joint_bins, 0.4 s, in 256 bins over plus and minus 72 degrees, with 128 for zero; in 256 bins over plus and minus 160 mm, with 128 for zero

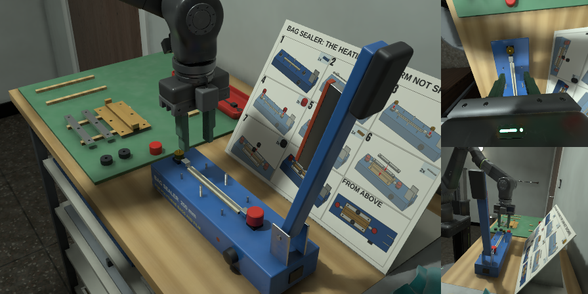R joints -81 42 75 0 62 77, 210 534 127, 0 0 -100, -8 100 0, 40. Torso joints 472. Base. Camera 816 198 571, -70 45 -55, 53 85 1

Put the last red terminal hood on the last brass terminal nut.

110 124 135 128 124 145 93 128 128 128 128
